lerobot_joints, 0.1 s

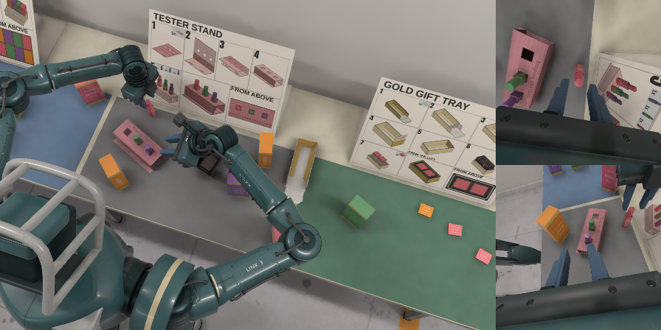R joints 72 45 -73 109 -71 58 -39, 420 -26 187, -7 75 -66, 100 8 -2, 28. L joints 96 20 -108 69 101 -77 -52, 561 119 104, 0 0 -100, 99 -14 0, 30. Torso joints 377. Base. Camera 10 -414 1445, 33 13 -94, 36 -93 0
{"right_j1.pos": 72.4, "right_j2.pos": 44.7, "right_j3.pos": -73.2, "right_j4.pos": 108.7, "right_j5.pos": -71.2, "right_j6.pos": 58.1, "right_j7.pos": -39.0, "right_grip.pos": 26, "left_j1.pos": 95.7, "left_j2.pos": 20.3, "left_j3.pos": -108.1, "left_j4.pos": 69.0, "left_j5.pos": 101.3, "left_j6.pos": -77.1, "left_j7.pos": -51.8, "left_grip.pos": 28, "t1.pos": 377.1, "forward.pos": 0.0, "left.pos": 0.0, "turn_left.pos": 0.0}

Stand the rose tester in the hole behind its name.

{"right_j1.pos": 72.6, "right_j2.pos": 47.8, "right_j3.pos": -71.6, "right_j4.pos": 109.9, "right_j5.pos": -68.8, "right_j6.pos": 60.0, "right_j7.pos": -40.4, "right_grip.pos": 26, "left_j1.pos": 95.3, "left_j2.pos": 20.3, "left_j3.pos": -108.2, "left_j4.pos": 69.0, "left_j5.pos": 101.0, "left_j6.pos": -76.7, "left_j7.pos": -51.7, "left_grip.pos": 28, "t1.pos": 377.1, "forward.pos": 0.0, "left.pos": -0.2, "turn_left.pos": 0.0}
